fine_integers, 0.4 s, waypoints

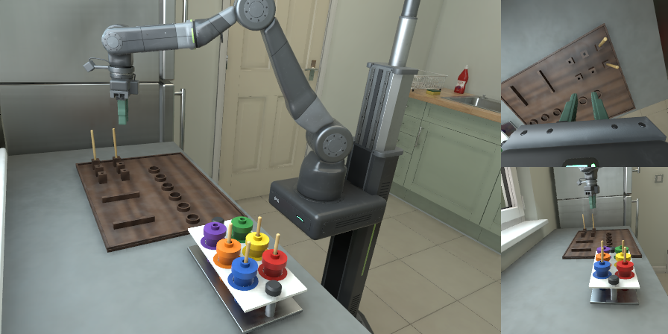R 604 -293 195, 0 1 -100, -36 -93 0, 26. Base. Camera 836 800 523, -49 -78 -39, -86 50 9
60387,-29278,19483,-30822,5805,20,2582,0,0,0

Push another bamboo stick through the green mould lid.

61633,-38046,17427,-30859,5825,-10,2582,6,-12,2
